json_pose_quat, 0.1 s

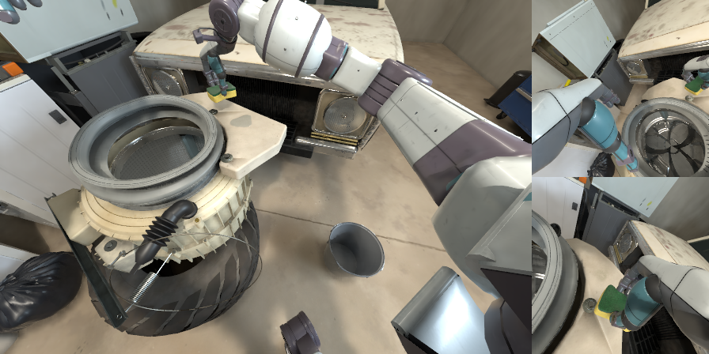R 908 -240 912, 1 0 -100, 99 13 1, 43, tips 21 22 153, 30 85 155, 6 86 155. L 766 90 1177, 0 0 -100, -100 0 0, 119, tips 21 13 152, 30 -130 154, 6 -130 154. Head -32 52. Camera 243 -39 1221, 53 -32 -78, -52 -85 0
{"right": {"position": [0.908, -0.240, 0.912], "rotation": [0.005, 0.660, 0.751, 0.001], "gripper": 0.043, "thumb": [0.021, 0.022, 0.153], "index": [0.030, 0.085, 0.155], "middle": [0.006, 0.086, 0.155]}, "left": {"position": [0.766, 0.090, 1.177], "rotation": [0.001, 0.707, -0.707, 0.000], "gripper": 0.119, "thumb": [0.021, 0.013, 0.152], "index": [0.030, -0.130, 0.154], "middle": [0.006, -0.130, 0.154]}, "head": [-0.550, 0.901]}

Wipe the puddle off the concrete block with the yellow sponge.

{"right": {"position": [0.883, -0.249, 0.909], "rotation": [0.001, 0.664, 0.748, 0.001], "gripper": 0.028, "thumb": [0.022, 0.027, 0.153], "index": [0.030, 0.083, 0.155], "middle": [0.006, 0.084, 0.154]}, "head": [-0.548, 0.899]}
